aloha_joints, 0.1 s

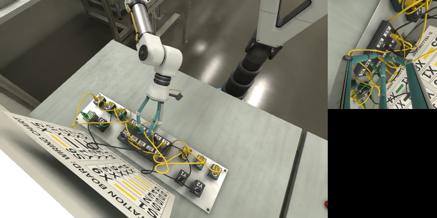R joints 83 72 -94 114 -133 50 -121, 616 -303 76, 70 4 -72, 72 -3 70, 21, tips 0 -25 199, 5 9 200, -12 10 201. Torso joints 382. Base. Camera 771 -139 688, -40 -22 -89, -46 89 -2
[1.447, 1.256, -1.635, 1.987, -2.324, 0.866, -2.106, 0.12, 0.000, -0.025, 0.199, 0.005, 0.009, 0.200, -0.012, 0.010, 0.201, 0.382, 0.000, 0.000, 0.000]

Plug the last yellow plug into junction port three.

[1.439, 1.252, -1.640, 1.986, -2.326, 0.866, -2.101, 0.03, 0.000, -0.025, 0.199, 0.000, 0.004, 0.198, -0.007, 0.005, 0.199, 0.382, 0.000, 0.000, 0.000]
